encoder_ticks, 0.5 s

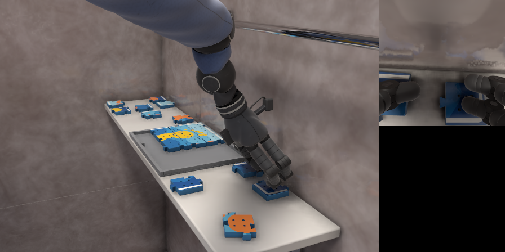R joints 108 59 -122 108 -53 -20 -135, 844 -440 27, 49 -6 -87, -2 -100 5, 52, tips 0 -38 162, 15 37 163, -15 36 163. Torso joints 580. Base. Camera 393 -1073 403, 36 87 -33, 92 -38 0
3278,2718,657,3272,1441,1823,507,52,0,-38,162,15,37,163,-15,36,163,580,0,0,2048

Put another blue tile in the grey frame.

3298,2767,644,3356,1422,1790,531,52,0,-38,162,15,37,163,-15,38,164,579,0,0,2048
